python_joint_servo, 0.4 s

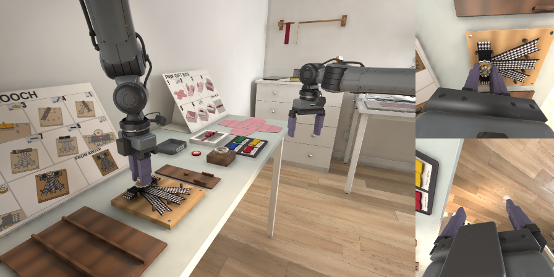R joints 15 -9 -31 78 6 -95 27, 463 12 74, 0 0 -100, 0 -100 0, 94. L joints 21 83 -64 89 -46 -6 -140, 280 580 50, 0 0 -100, -78 -62 0, 26. Torso joints 610. Base. Camera -258 499 344, 93 -16 -34, -17 -98 -1
right.servo_j([0.269, -0.158, -0.549, 1.354, 0.097, -1.665, 0.472])
right.gripper.move(0.094)
left.servo_j([0.358, 1.452, -1.122, 1.550, -0.809, -0.099, -2.441])
left.gripper.move(0.026)
torso.move(0.610)
base.move(0.000, 0.000, 0.000)

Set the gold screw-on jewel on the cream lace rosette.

left.servo_j([0.363, 1.453, -1.127, 1.551, -0.809, -0.102, -2.567])
left.gripper.move(0.041)
